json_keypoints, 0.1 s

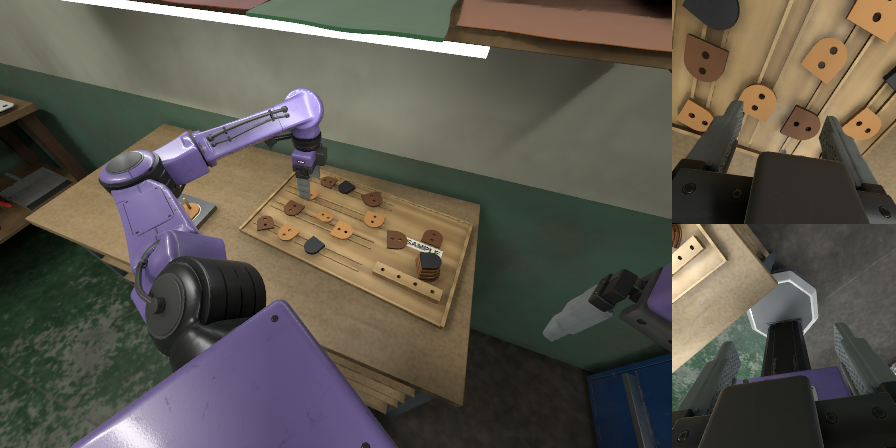R 326 -66 328, 0 0 -100, 0 -100 0, 94. L 401 527 93, -2 0 -100, -81 -58 1, 77. Base. Head 50 51. Camera 99 59 597, 41 48 -78, 77 -64 0
{"right": {"points": [325.7, -65.6, 447.9, 325.8, -8.7, 327.8, 325.8, -122.7, 327.9]}, "left": {"points": [402.8, 526.1, 213.2, 361.4, 498.4, 93.8, 440.2, 554.9, 92.7]}, "base": [0.0, 0.0, 0.000], "head": [0.871, 0.888]}

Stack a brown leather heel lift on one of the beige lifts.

{"right": {"points": [326.0, -66.0, 447.8, 326.0, -9.0, 327.8, 326.0, -123.0, 327.8]}, "left": {"points": [476.2, 480.3, 212.5, 428.0, 476.5, 92.4, 524.7, 484.0, 92.6]}}
